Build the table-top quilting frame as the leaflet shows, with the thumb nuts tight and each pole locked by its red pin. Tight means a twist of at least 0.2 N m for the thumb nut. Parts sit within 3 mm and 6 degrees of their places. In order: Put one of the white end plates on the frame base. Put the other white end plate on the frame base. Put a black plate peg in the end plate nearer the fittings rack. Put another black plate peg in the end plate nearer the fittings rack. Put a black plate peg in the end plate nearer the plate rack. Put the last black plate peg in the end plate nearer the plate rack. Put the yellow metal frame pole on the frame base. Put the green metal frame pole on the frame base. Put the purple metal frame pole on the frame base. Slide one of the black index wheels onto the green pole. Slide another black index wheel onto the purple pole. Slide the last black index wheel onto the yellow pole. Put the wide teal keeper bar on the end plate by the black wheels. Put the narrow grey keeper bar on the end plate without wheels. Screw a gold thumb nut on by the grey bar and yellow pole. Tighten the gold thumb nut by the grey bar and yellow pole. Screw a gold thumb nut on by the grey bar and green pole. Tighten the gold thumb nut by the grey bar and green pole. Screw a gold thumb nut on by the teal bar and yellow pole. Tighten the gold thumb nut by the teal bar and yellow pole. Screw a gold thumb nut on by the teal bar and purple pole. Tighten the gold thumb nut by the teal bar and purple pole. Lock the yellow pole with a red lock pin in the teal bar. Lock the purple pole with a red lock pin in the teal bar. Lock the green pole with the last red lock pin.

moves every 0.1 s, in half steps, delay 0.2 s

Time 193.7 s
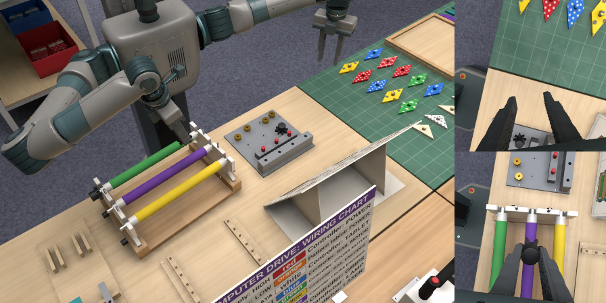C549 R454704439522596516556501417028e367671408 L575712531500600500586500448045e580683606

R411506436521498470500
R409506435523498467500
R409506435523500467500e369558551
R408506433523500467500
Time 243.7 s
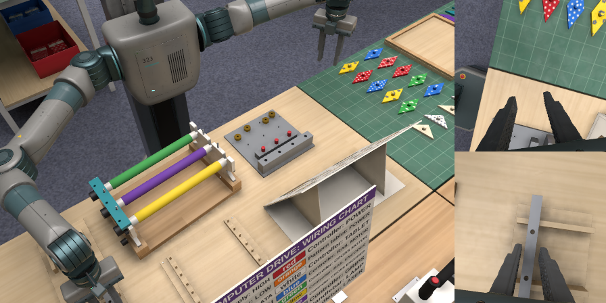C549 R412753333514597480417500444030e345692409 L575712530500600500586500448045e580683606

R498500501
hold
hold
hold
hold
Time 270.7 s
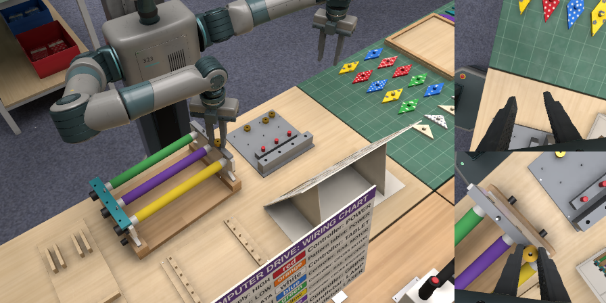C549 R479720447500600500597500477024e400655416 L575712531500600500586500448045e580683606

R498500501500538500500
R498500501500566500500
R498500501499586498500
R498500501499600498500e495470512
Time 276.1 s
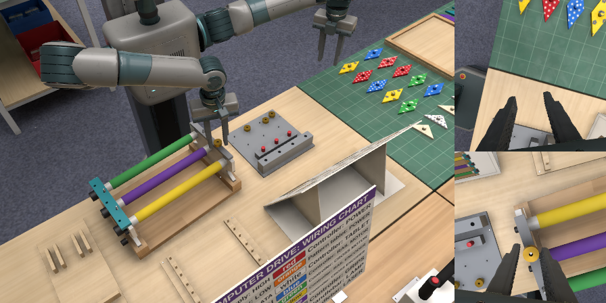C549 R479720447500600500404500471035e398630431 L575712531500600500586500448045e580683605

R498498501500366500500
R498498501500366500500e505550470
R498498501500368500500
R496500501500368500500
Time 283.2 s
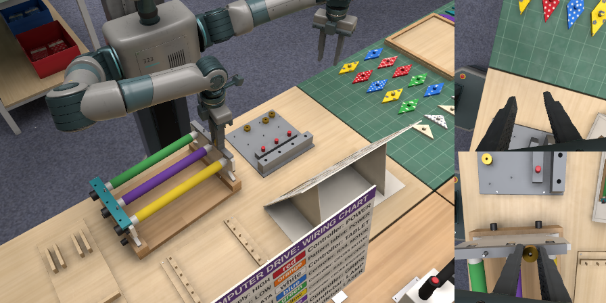C549 R479720447500600500545500411025e399649419 L575712531500600500586500448045e580684605

R498498501500600500500
R498498501500608500500e499462521
R498498501500610500500
R498498501500604500500
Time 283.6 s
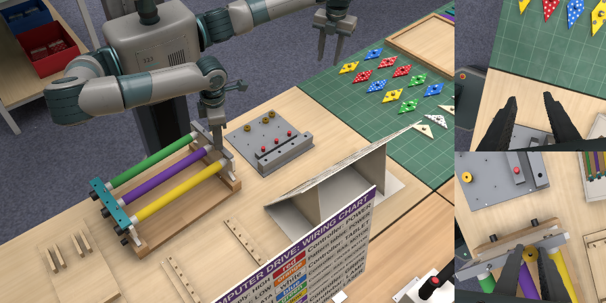C549 R479720447500600500508500400025e398645420 L575712531500600500586500448045e580683605

R496498501500574500500
hold
R496498501500516500500
hold
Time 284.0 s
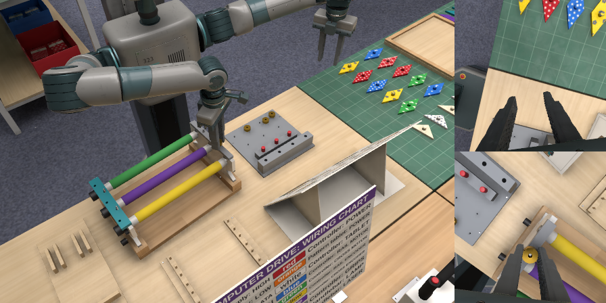C549 R479720447500600500456500410024e398639424 L575712531500600500586500448045e580684605

hold
hold
R496498501500534500500
R496498501500570500500e503474518
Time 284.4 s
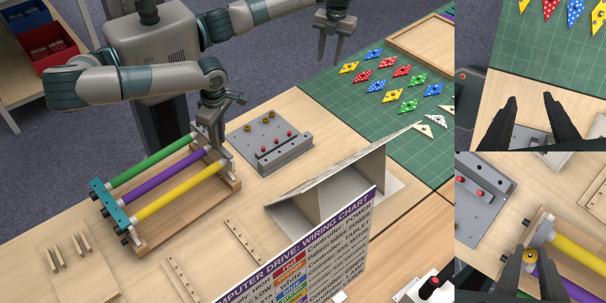C549 R479720447500600500452500412024e398639424 L575712531500600500586500448045e580684605

R496498501500598500500
R496498501500608500500
R496498501500610500500
R496498501500606500500e506460531
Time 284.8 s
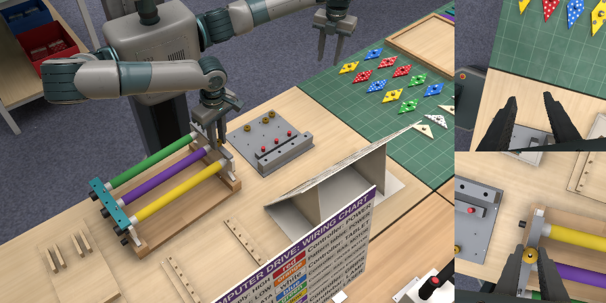C549 R479720447500600500423500436024e398635426 L575712531500600500586500448045e580684605

R497498503500576500500
hold
hold
R496498501
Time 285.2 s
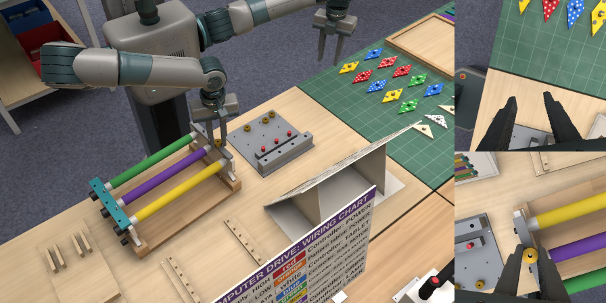C549 R479720447500600500401500485024e399629431 L575712531500600500586500448045e580683605

hold
hold
R497498503500536500500
R497498503500572500500
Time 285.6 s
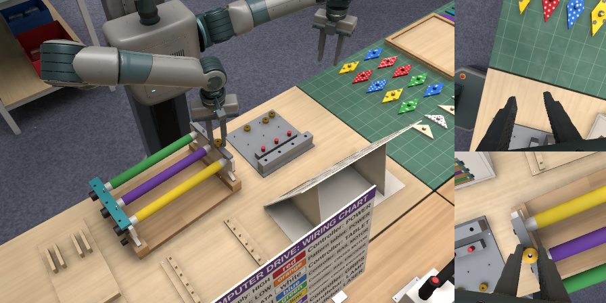C549 R479720447500600500401500488024e399628432 L575712531500600500586500448045e580683605

R497498503500598500500
R497498503500608500500
R498498501500610500500e516456547
R498498501500606500500
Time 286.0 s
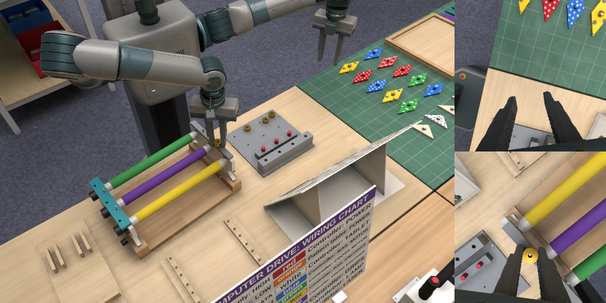C549 R479720447500600500404500527024e399625435 L575712531500600500586500448045e580683605

R498498501500576500500
hold
hold
hold
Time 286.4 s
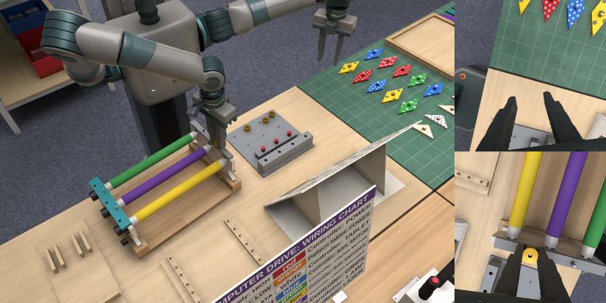C549 R479720447500600500431500572024e401618443 L575712531500600500586500448045e580683605

hold
hold
R498498501500500500514
R498498501500500500511
hold
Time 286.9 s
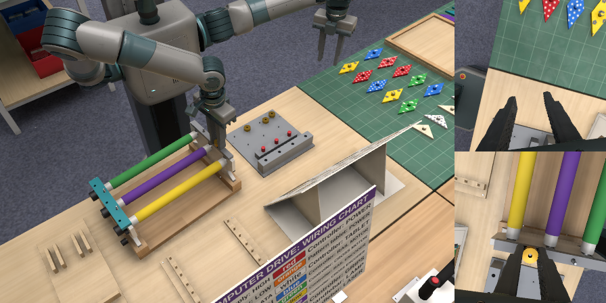C549 R479720447500600500433500575024e401617444 L575712531500600500586500448045e580683605

hold
hold
hold
R496498501499478498500
R496498501499454498500
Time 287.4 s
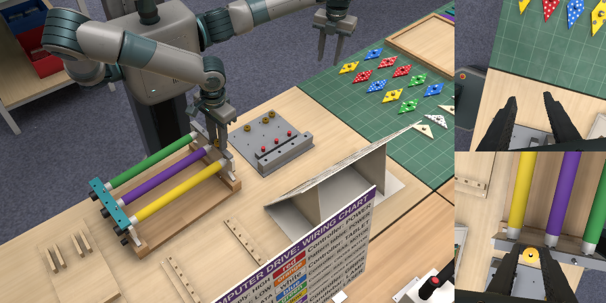C549 R479720447500600500433500575035e402617444 L575712531500600500586500448045e580683605

R496498499500418500500
R496500499500392500500
R498500499500374500500
R498500501500366500500
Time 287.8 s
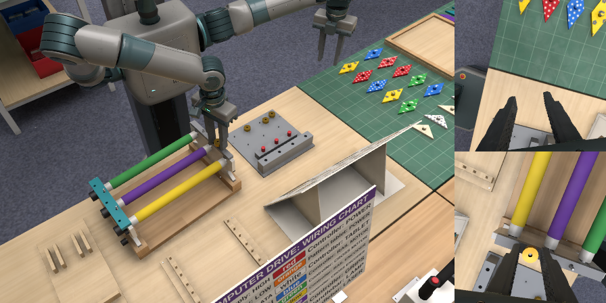C549 R479720447500600500419500558035e400619441 L575712531500600500586500448045e580683605

R498498501500364500500
R496498501500364500500e497554455
R496498499499364498500
R496498499499364498500
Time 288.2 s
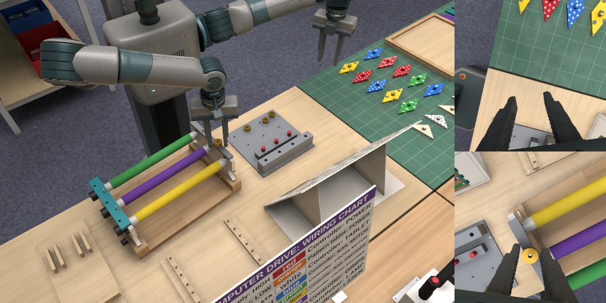C549 R479720447500600500401500488035e399629432 L575712530500600500586500448045e580683605

R498498501500364500500
R498498501500364500500e504552468
R498500501500364500500
R498500501500364500500
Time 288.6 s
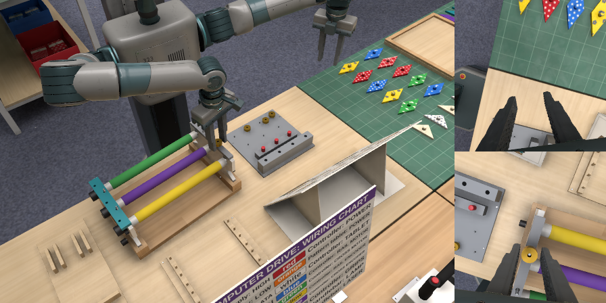C549 R479720447500600500438500421035e398637425 L575712531500600500586500448045e580683606

R496498501500364500500
R496498501500364500500e507546478
R496498501500364500500
R496498501500364500500
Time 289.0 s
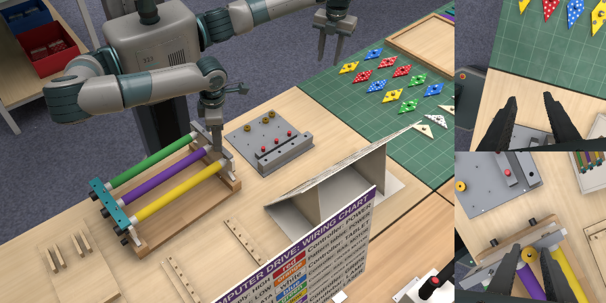C549 R479720447500600500512500401035e398646420 L575712531500600500586500448045e580683606

R498498501500364500500e508544483
R496500501500364500500
R496500501500364500500
R496500501500364500500e511540487
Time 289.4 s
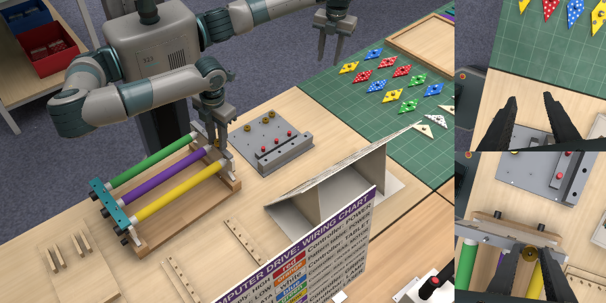C549 R479720447500600500579500438035e399653417 L575712531500600500586500448045e580683606

R498498501500364500500
R498498501500364500500
R499498502500362500500
R498498501500362500500e513536493
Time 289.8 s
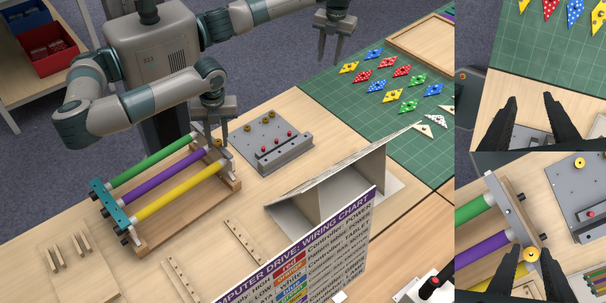C549 R479720447500600500599500512035e400660415 L575712531500600500586500448045e580683606

R496498501498364501500
R496498501500368500500
R497498503500386500500
R498500501500410500500
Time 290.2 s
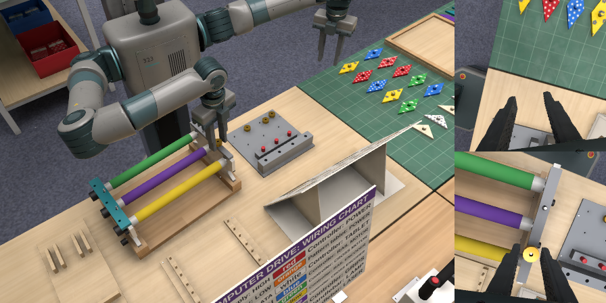C549 R479720447500600500562500579035e402666413 L575712531500600500586500448045e580683606

R498500501499444498500
hold
hold
hold
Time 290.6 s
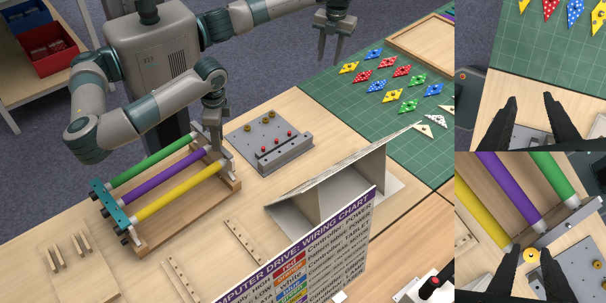C549 R479720447500600500510500600035e403670412 L575712531500600500586500448045e580683606

hold
R496498501500500500484
hold
hold
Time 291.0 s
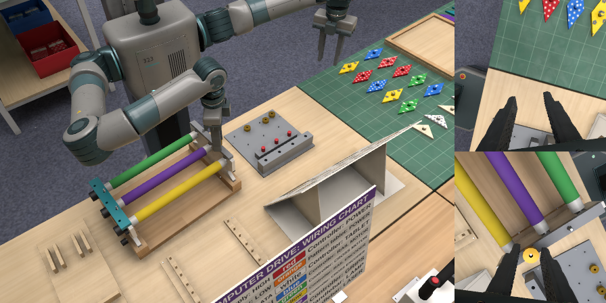C549 R479720447500600500506500600035e403671412 L575712531500600500586500448045e580683606

hold
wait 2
R498498501500540500500e501484504
R498498501500582500500
R496498501500614500500
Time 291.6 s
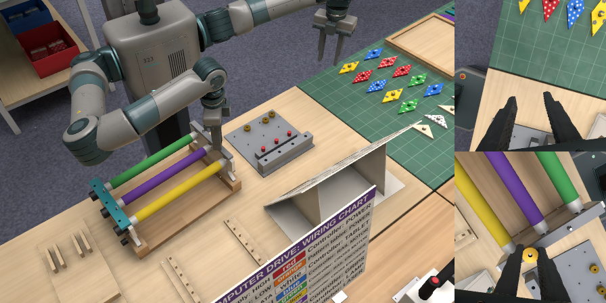C549 R479720447500600500506500600024e403671412 L575712531500600500586500448045e580683606

R496498501500624500500
R496498501500626500500e494468508
R496498501501620502500
R496498501501586502500
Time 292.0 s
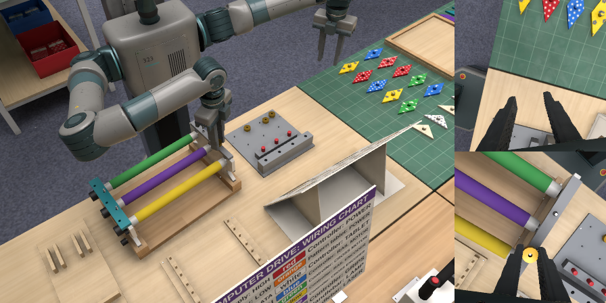C549 R479720447501600500556500583024e402667413 L575712531500600500586500448045e580683606

R496498501500548500500
hold
hold
hold
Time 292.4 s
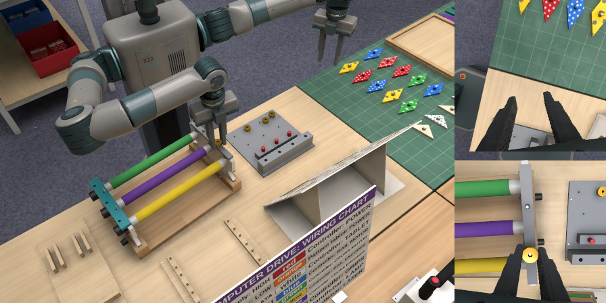C549 R479720447500600500591500542024e401662414 L575712531500600500586500448045e580683606

hold
R498498501500540500500
R498498501500580500500e498476509
R498498501500612500500
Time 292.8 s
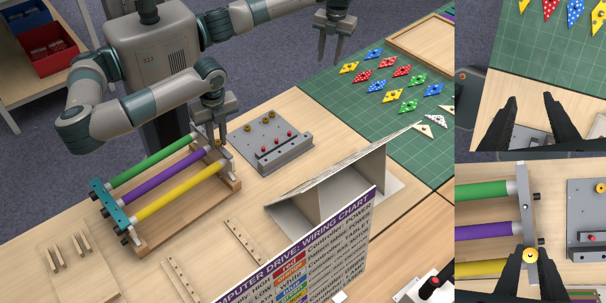C549 R479720447500600500592500539024e401662414 L575712531500600500586500448045e580683606

R498498501500624500500
R496498501500626500500
R496498501500620500500e497464513
R496498501500586500500
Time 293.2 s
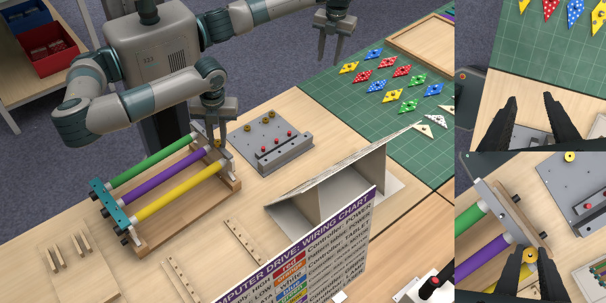C549 R479720447500600500598500479024e400658415 L575712531500600500586500448045e580684605

R496498501500548500500
hold
hold
hold
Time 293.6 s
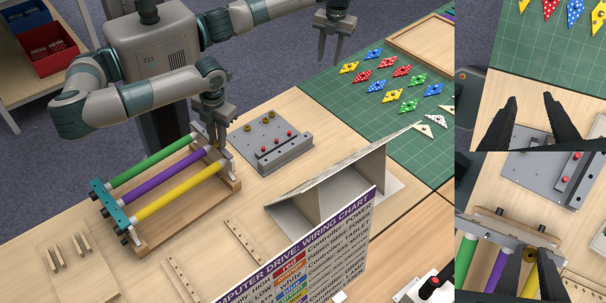C549 R479720447500600500578500437024e399653417 L575712531500600500586500448045e580683605

hold
R499498502500540500500
R499496502500582500500
R499496502500614500500e500464516
R496498501500624500500
